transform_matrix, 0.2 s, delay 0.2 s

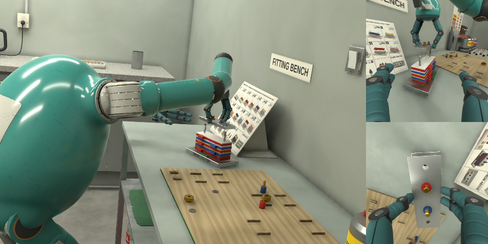R 657 -150 168, 0 -1 -100, 98 -17 0, 51, tips 0 -35 145, 12 33 146, -12 33 146. L 621 19 128, 18 -98 -9, -98 -18 0, 126, tips 0 75 145, 12 -74 147, -12 -74 147. Base. Camera -782 -1230 583, 73 64 -24, 67 -73 11
right matrix: 0.173 0.985 -0.001 0.657 0.985 -0.173 -0.009 -0.150 -0.009 0.001 -1.000 0.168; gripper: 0.051; thumb: 0.000 -0.035 0.145; index: 0.012 0.033 0.146; middle: -0.012 0.033 0.146
left matrix: 0.012 -0.984 0.175 0.621 -0.086 -0.176 -0.981 0.019 0.996 -0.003 -0.087 0.128; gripper: 0.126; thumb: 0.000 0.075 0.145; index: 0.012 -0.074 0.147; middle: -0.012 -0.074 0.147
base: 0.000 0.000 0.000

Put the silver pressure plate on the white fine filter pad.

right matrix: 0.169 0.986 0.001 0.658 0.986 -0.169 -0.007 -0.146 -0.007 0.003 -1.000 0.158; gripper: 0.037; thumb: 0.000 -0.022 0.143; index: 0.012 0.024 0.145; middle: -0.012 0.023 0.145
left matrix: 0.011 -0.984 0.175 0.621 -0.086 -0.176 -0.981 0.019 0.996 -0.004 -0.086 0.129
